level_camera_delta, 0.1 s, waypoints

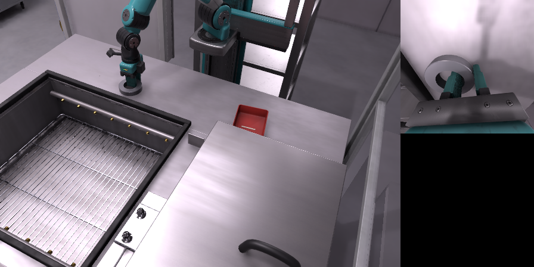R -230 815 1055, 0 100 0, 32 0 95, 26. Camera 1852, 3 72 69, 100 -4 0

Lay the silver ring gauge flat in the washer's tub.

R500463495500498500474
